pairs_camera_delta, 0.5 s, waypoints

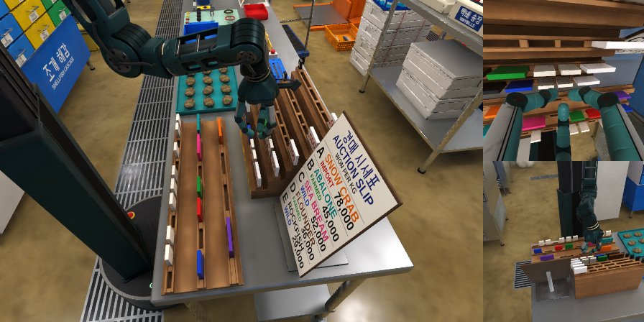R 41 -77 676, 1 81 59, -39 55 -74, 18, tips 0 -18 151, 15 9 151, -14 8 151. Base. Camera 1411, -3 -66 -75

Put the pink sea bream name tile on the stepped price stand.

position x=-166 y=+1 z=+95 rotation rx=+12.1 ry=+1.1 rz=-0.3 grip=+11 thumb thumb_x=+0 thumb_y=-4 thumb_z=+1 index index_x=+5 index_y=+2 index_z=+2 middle middle_x=-6 middle_y=+3 middle_z=+2 | base forward=+0 left=+0 turn_left=+0.0
